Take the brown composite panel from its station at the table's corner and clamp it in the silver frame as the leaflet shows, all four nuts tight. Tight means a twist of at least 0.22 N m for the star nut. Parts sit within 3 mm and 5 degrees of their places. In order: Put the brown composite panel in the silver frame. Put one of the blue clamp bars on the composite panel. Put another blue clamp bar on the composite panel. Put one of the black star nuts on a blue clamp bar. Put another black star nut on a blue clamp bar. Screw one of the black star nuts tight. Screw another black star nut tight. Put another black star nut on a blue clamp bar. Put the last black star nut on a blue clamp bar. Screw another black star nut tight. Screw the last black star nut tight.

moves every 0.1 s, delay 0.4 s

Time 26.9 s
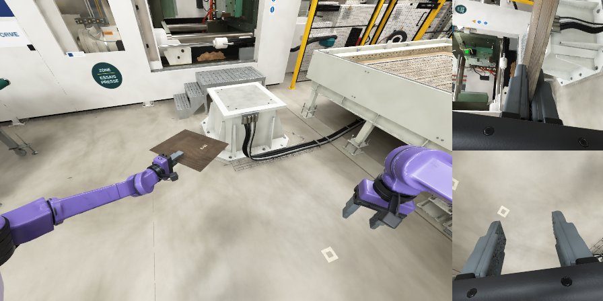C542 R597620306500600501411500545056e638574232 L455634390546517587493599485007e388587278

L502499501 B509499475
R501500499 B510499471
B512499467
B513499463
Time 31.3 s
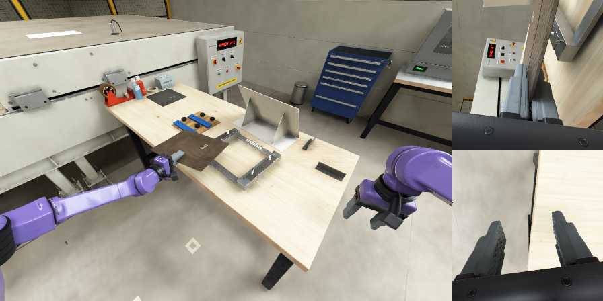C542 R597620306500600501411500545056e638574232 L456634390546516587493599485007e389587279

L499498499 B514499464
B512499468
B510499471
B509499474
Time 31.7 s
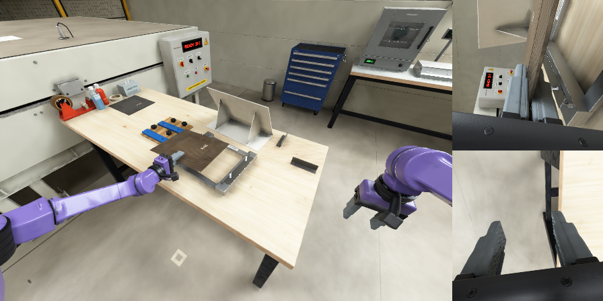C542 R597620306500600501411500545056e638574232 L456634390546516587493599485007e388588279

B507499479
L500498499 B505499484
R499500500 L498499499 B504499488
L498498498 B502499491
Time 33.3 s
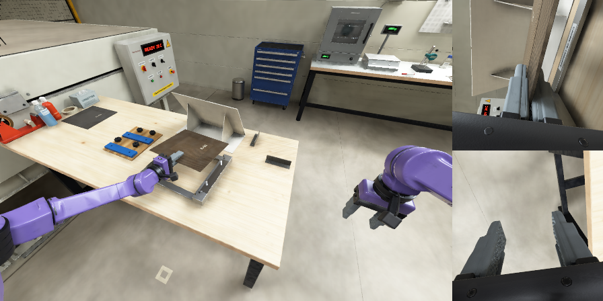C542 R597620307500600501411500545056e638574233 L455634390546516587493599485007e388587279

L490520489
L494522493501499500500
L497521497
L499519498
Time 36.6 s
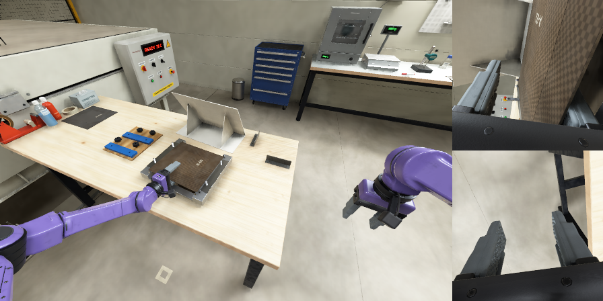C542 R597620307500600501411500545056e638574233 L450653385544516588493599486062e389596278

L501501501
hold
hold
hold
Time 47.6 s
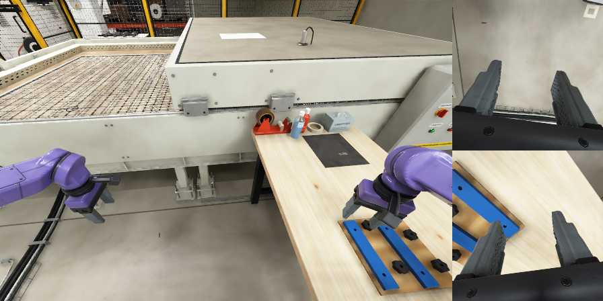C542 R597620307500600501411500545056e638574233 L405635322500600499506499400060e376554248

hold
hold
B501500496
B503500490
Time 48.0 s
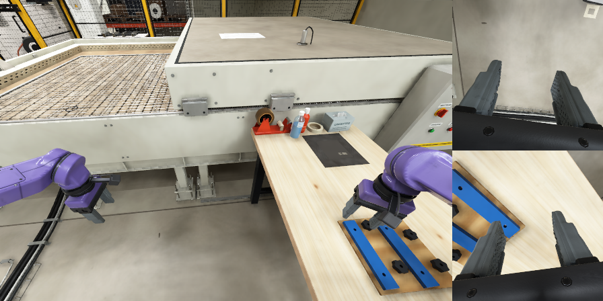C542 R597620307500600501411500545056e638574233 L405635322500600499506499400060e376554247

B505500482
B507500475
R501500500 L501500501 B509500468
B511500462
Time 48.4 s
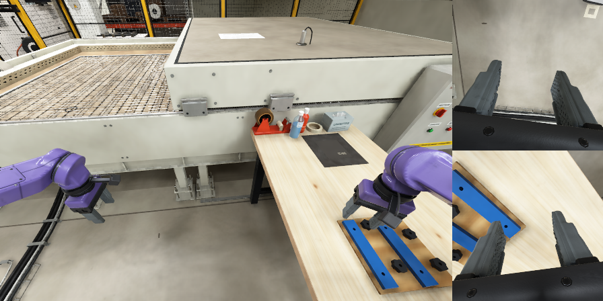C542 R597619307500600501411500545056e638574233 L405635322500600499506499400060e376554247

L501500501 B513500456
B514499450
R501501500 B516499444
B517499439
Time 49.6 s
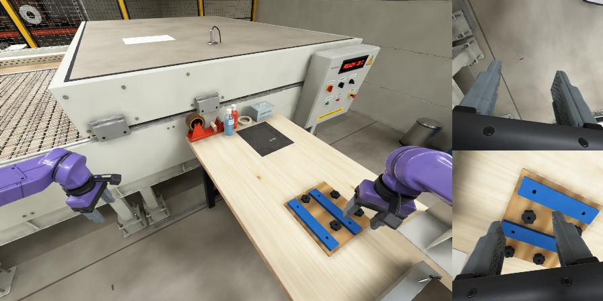C542 R597620306500600501411500545056e638574235 L405635322500600499506499400060e376554243

B525498412
B526498412
B525498411
B525498411
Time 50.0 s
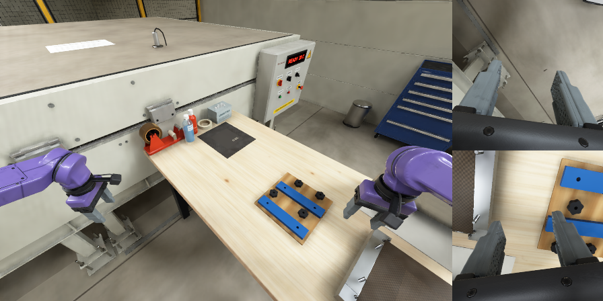C542 R598620306500600501411500545056e637574235 L405635322500600499506499400060e376554243

B525498412
B525498415
B524498417
B523498420
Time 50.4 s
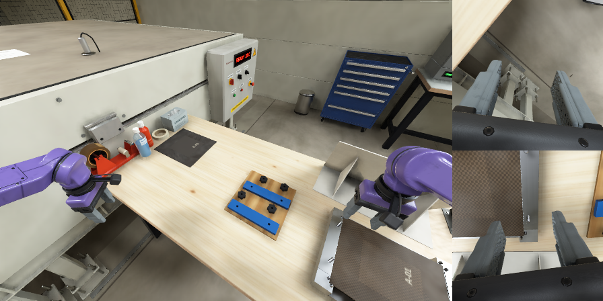C542 R598620306500600501411500545056e638574235 L405635322500600499506499400060e376554242

B522498423
B521498427
B519498431
B518498436
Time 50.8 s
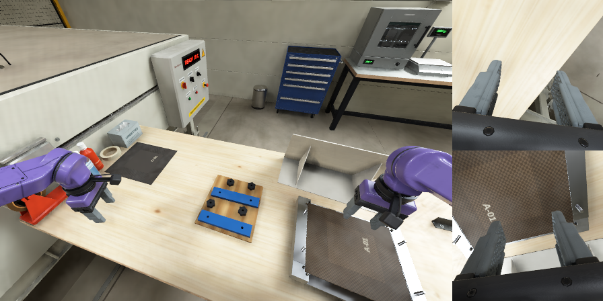C542 R598620306500600501411500545056e638574235 L405635322500600499506499400060e376554243

B517498441
B516498446
R499500500 B514499452
B512499458
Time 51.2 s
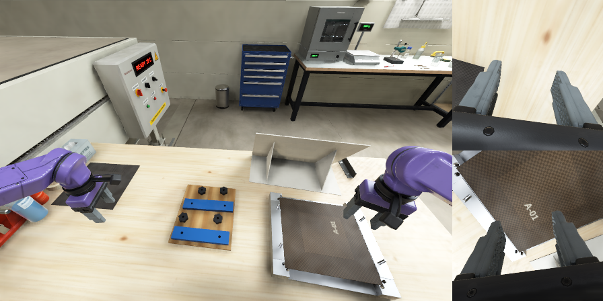C542 R598620306500600501411500545056e637574234 L405635322499600499506499400060e376554244

B510499464
L499499498 B508499469
B506499476
R499499500 B505499483
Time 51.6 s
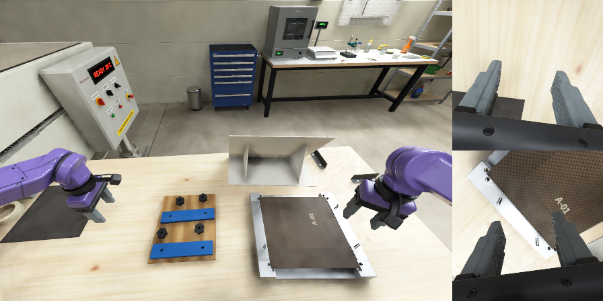C542 R597620306500600501411500545056e638574233 L405635322499600499506499400060e376554245

L499500499 B503499490
hold
hold
hold
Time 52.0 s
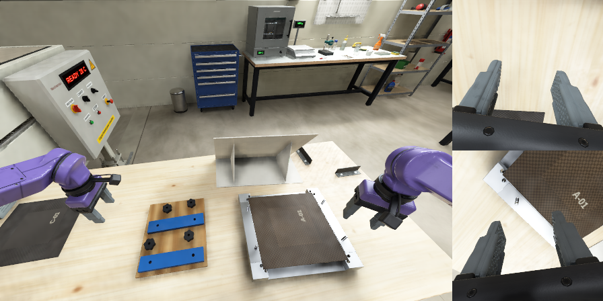C542 R597620306500600501411500545056e638574233 L405635322499600499506499400060e376554247

R500500500
hold
hold
hold
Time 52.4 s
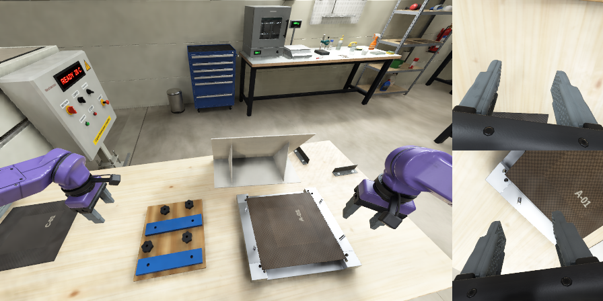C542 R597619306500600501411500545056e638574233 L405635322500600499506499400060e376554247

hold
R489503501500495500500 L500500508500496500503 B500500500
R475506503500489500500 L500500517500492500497
R456509507500480500500 L500501523500489500500
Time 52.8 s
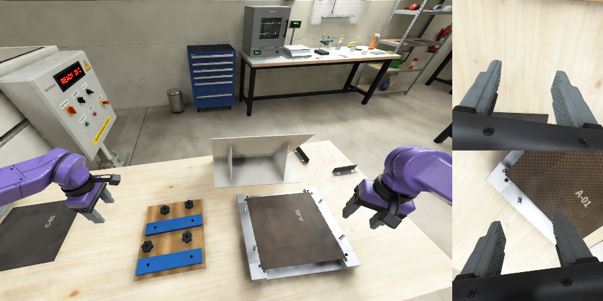C542 R597620307500600501411500545056e638574233 L405635322500600499506499400060e376554247

R442511510500474500500 L500502523500490500500
R433511512500470500500 L500501516500493500500
R430511511500468500500
R427511510500468500500
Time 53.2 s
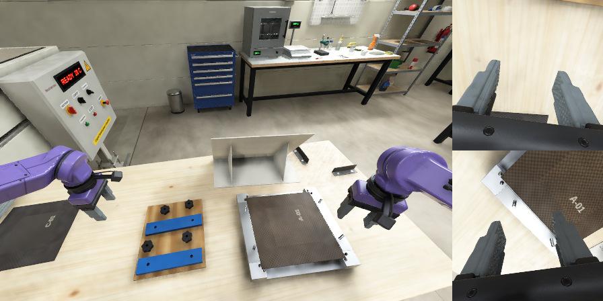C542 R592621308500600501408500539056e638574236 L405635325499600499512499401057e377553250

R424512509500467500500e467524576
R424513510501467500500e459525573
R425515510500467500500e452527567
R425515508501467501500e447524559
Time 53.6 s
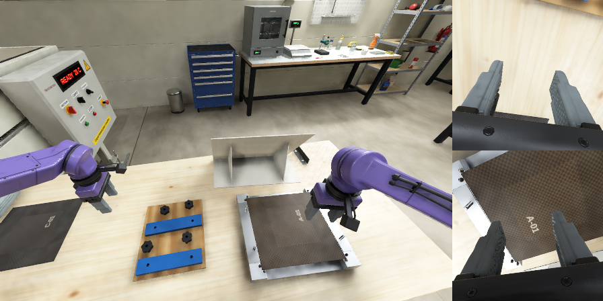C542 R570625311500600501400500504056e636580255 L405635330499600499519499402057e380551255

R424515504500467501500e442522553
R425513497501467501500e438518546
R426512491501467500500e436518539
R428512485501467501500e437519530 L500500500
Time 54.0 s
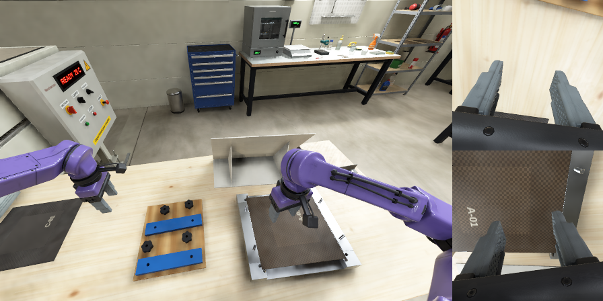C542 R544629314501600500406501465056e623588281 L405635330499600499519499402057e380552255

R429513482500467501500e435521523
R431515479500467501500e434521516
R432516477500468501500e433522510
R432515477500468501500e432521504
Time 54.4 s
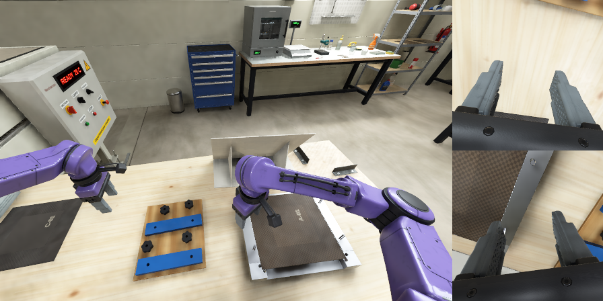C542 R518634313501600501427501432056e602594299 L405635330499600499519499402057e380552255

R432513476500468501500e431520498
R432512476500467501500e431518492
R433513475501468501500e433518485
R438522477501470501500e438523477
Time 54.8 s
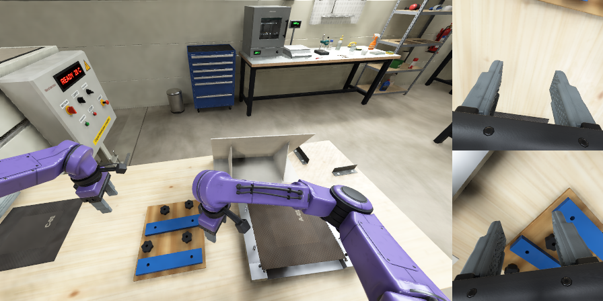C542 R495639306500600500458500409056e579601306 L405635330499600499519499402057e380551256

R445532480501474501500e447528471
R462537487500483501500e466529473
R479534493500491501500e483524480
R493522498e495515489
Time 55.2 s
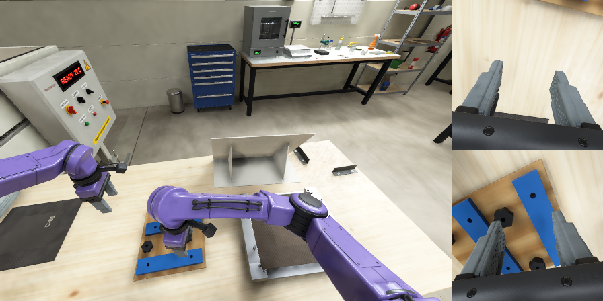C542 R471643298500600500496500400056e555607304 L405635330499600499519499402057e380552256

Re500508495
R501504501
hold
hold
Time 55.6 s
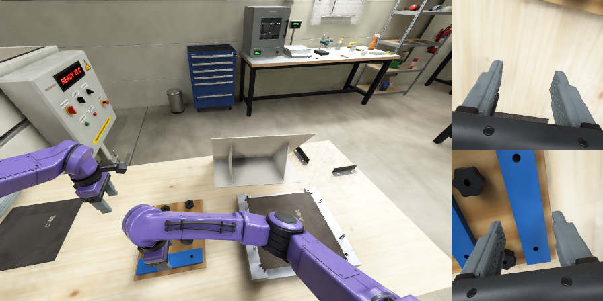C542 R459655294500600500516500401056e541616296 L405635330500600499519499402057e380552256

hold
hold
R501499501
hold
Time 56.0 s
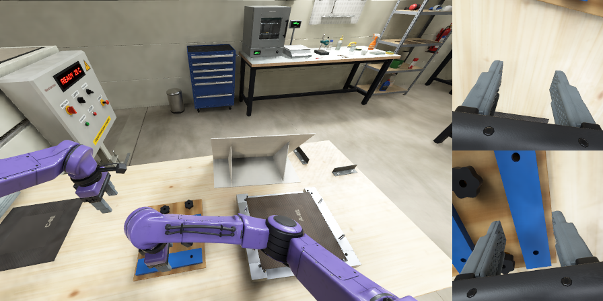C542 R458657294499600500516500401056e541618294 L405635330499600499519499402057e380552256

hold
R500500501
hold
hold
hold
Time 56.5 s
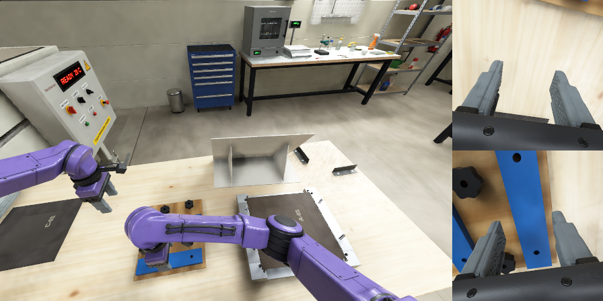C542 R459656294499600500516500401056e541618294 L405635330500600499519499402057e380552256

R501507499
R501515498
R501522498e502512492
R501522499e502513491
R501521499e501512492
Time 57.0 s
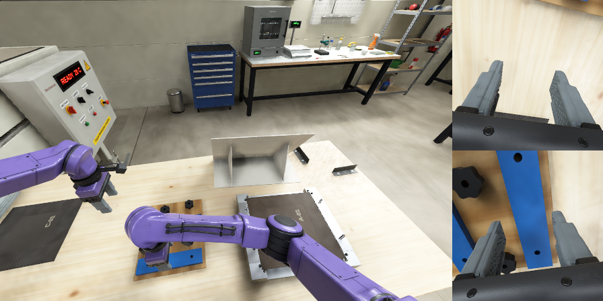C542 R459656294499600500516500401056e541618294 L405635330499600499519499402057e380552256

R501517500e502509494
R501511500
R500505500501499500460
R500501500500499500460
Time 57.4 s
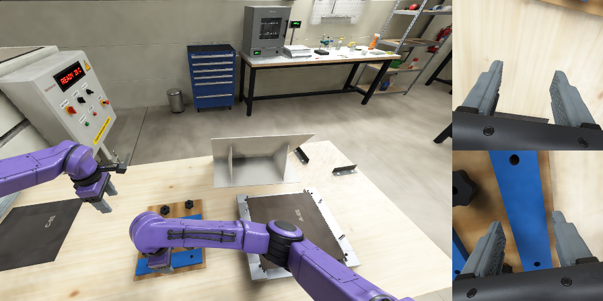C542 R459663294499600500516500401056e541621292 L405636330499600499519499402057e380552256

R500500500500500500460
R500500500500500500490
R500500500500500500490
R500500500500500500490
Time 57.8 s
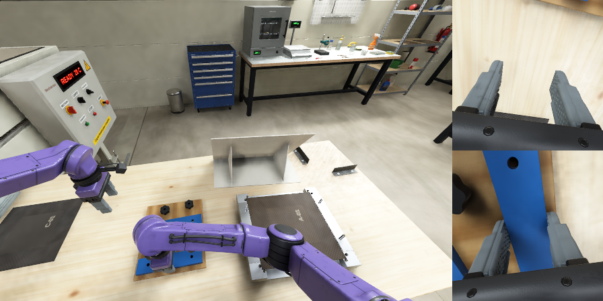C542 R459667294500600500516500401043e542623291 L405635330499600499519499402057e380552256

R500498500
R500487500
R501473501e498488508 L502500500
R502455501500501500500e498479514 L511502498
R507445502500503500500e501472519 L523504497
R523446505500508500500e517469526 L540508495
R543454510500514500500e537470529 L554511495
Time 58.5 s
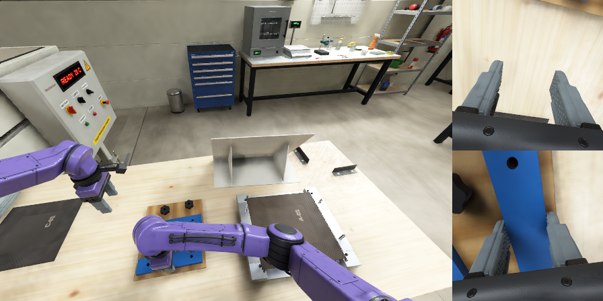C542 R459666294500600500516500401043e542622291 L405635330500600499519499402057e380552256

R562471514500519500500e557478526 L565513494
R573484515499522499500e569484519 L571512495
R578495516499524499500e576489510 L574512494
R579498516499525499500e579492501 L573514492
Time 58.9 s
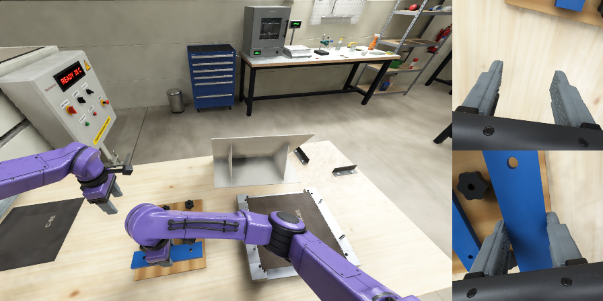C542 R462650295499600501513501401043e544615297 L411637330499600499519499402057e381551258

R579500516500526499500e580493492 L566521492
R579500516500526499500e579494483 L555528492
R579501518500525499500e578492475 L536531494
R580501520499525499500e575491468 L520529496
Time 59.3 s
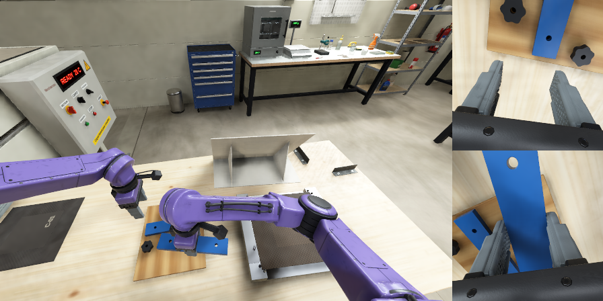C542 R484643299499600501488501401043e565609304 L434641327499600499519499402057e388548268

R579499520499525499500e571488462 L507520498501500498500
R577498518500526499500e564484458
R576497516500526499500e559481453
R577498516500526499500e553478450
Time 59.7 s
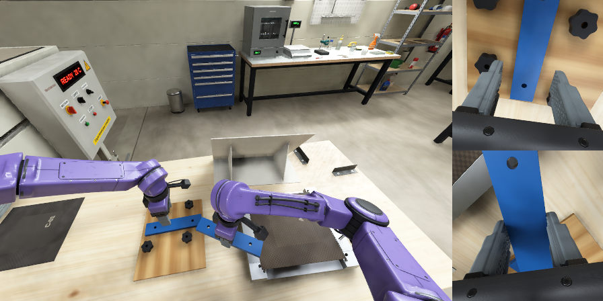C542 R510643305499600501459500409043e592607299 L453650325499600499519499402057e399549281

R578499516500525499500e548476447
R579499518500525499500e542472447
R578499517500525499500e534467450
R577499517500525499500e527466453
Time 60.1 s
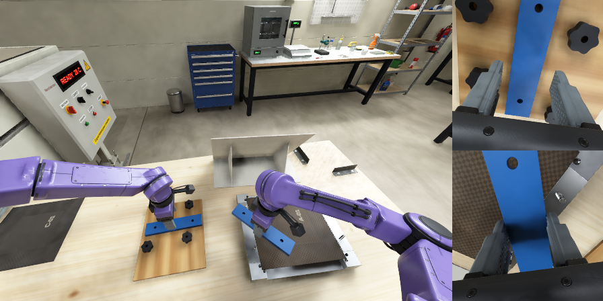C542 R537643311499600501434500425043e616603285 L455655324500600499519499402057e400552283

R576499516500525499500
R575499516500525499500
R572500516500524500500
R564503514500521500500
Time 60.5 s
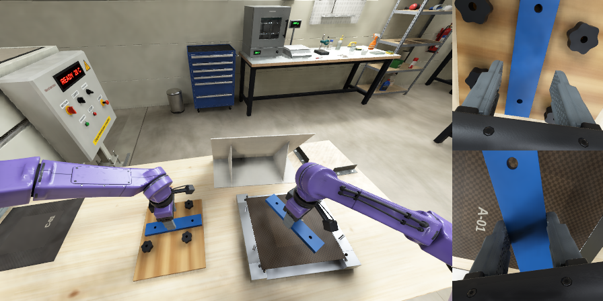C542 R563643317500600500414500448043e630593267 L455655324500600499519499402057e399552283

R545510510500515500500
R525516505501508499500
R509514501
hold
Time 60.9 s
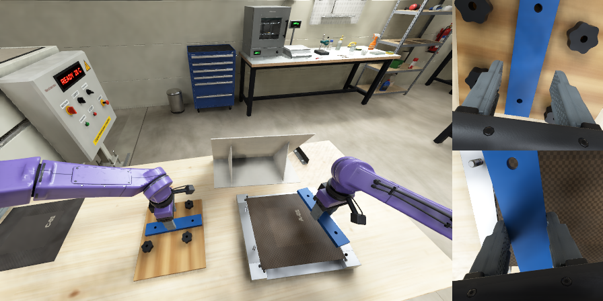C542 R589644323500600500403500476043e636584254 L455655324500600499519499402057e399552283

hold
R499499499500500500500
hold
R500499500 L500500500
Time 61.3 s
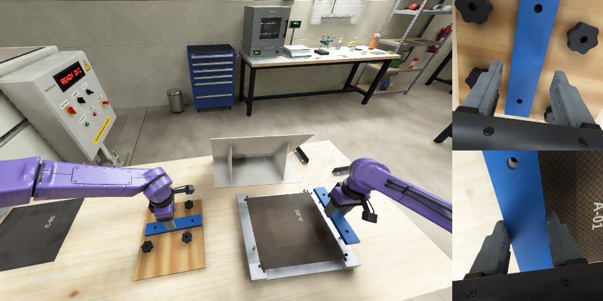C542 R601648325500600500401500489043e637582250 L455655324500600499519499402057e399552283

hold
R500499500 L500505500
R500501499500501500500 L500513499
R500502498 L500520499499500501500
R501503499 L500524500
R500503500 L499524501
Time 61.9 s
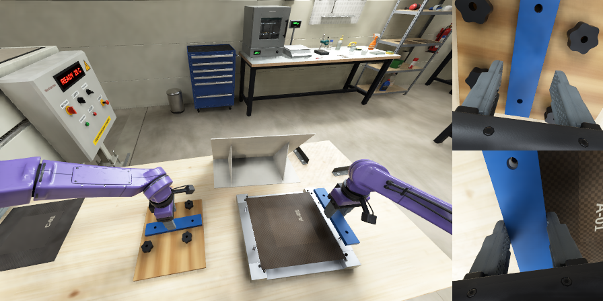C542 R602649325500600500401501489043e637582250 L455655324500600499519499402057e399552283

R500505500 L499522501
R499505500 L498517501
hold
L499504500501500500460
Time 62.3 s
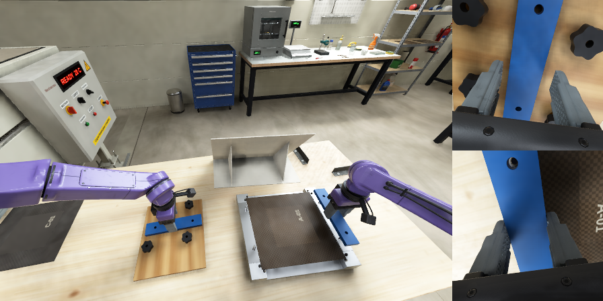C542 R602650325500600500400501490043e637582250 L456661324499600499519499402057e401555286

L500501500500500500460
R500498500 L500501499500500500460
L500501500500500500490
L500501500500500500490
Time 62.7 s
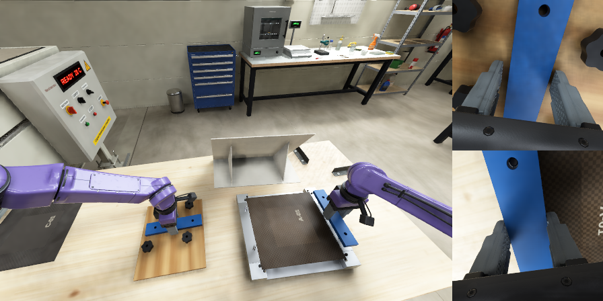C542 R602652325501600500400501490043e637582250 L455667325499600498519498402057e402558289

L500501499500500500490
L500495499
L499484499
L500468500500499500500
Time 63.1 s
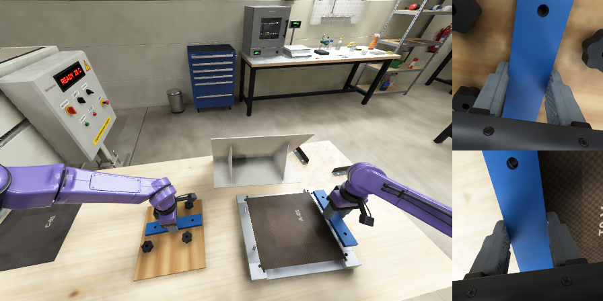C542 R602652325500600500400500490043e637582250 L455667325499600499519499402044e402558288

L503454499500498500500
L513448498500493500500
L528450496500484500500
L544461495500474500500
L557476495500465500500
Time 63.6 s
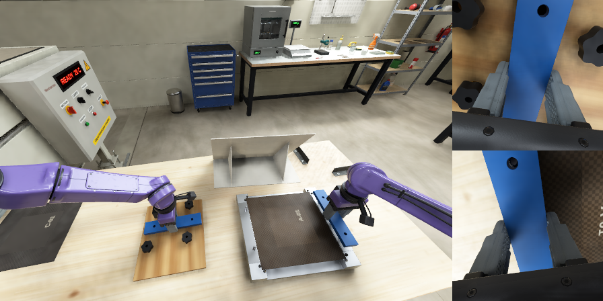C542 R602652325500600500401501490043e637582250 L455663324499600499519499402044e401556286

L566488496500460500500
L571495496500457500500e553498526
L574496496501456499500e557500524
L575497494501456499500e559502520
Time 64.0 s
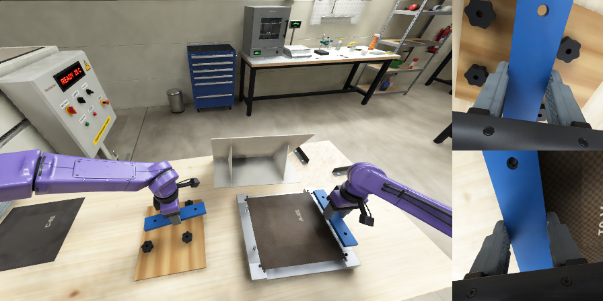C542 R602652325501600500400501490043e637582250 L463647324500600499535499406044e403548284

L575496493501456499500e559505517
L575496491500457499500e561507513
L573498491500458499500
L569502491501461499500
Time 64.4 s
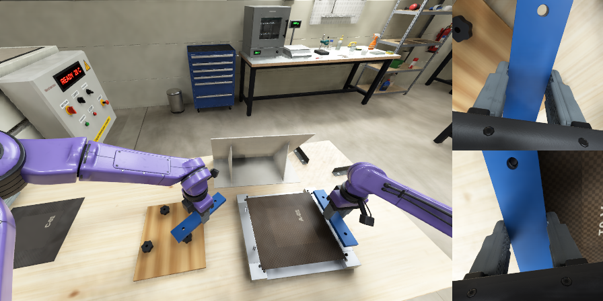C542 R602651325501600500400501490043e637582250 L486644322499600499576500435044e420547292

L555508494501469499500
L534515496501481500500
L515516499500491499500
L503511500
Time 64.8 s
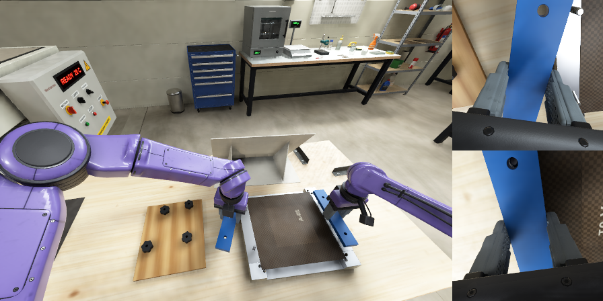C542 R602651325500600500401500490043e637582250 L512643320500600499598500482044e441549297

hold
hold
hold
L499501500500500501500
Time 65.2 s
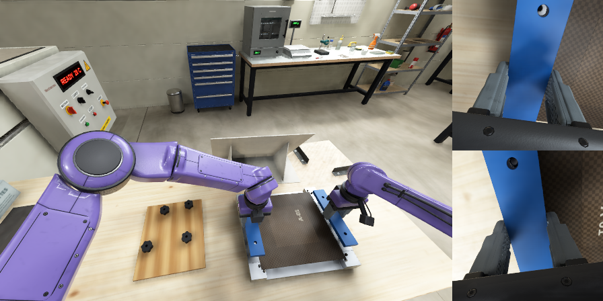C542 R601652325500600500401500490043e637582250 L526647318500600499599500510044e454554298

L499502500
L499504499
L500504499
L499505499
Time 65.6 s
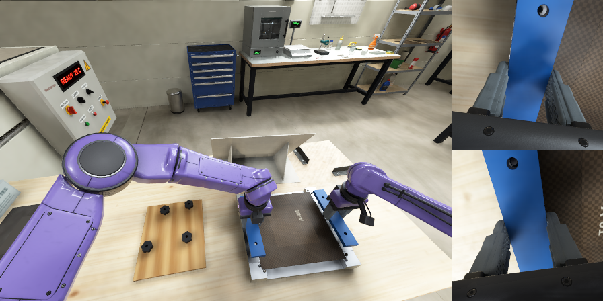C542 R602651325500600500401500490043e637582250 L527649318501600499599499511044e454554299

L499506500
hold
hold
hold
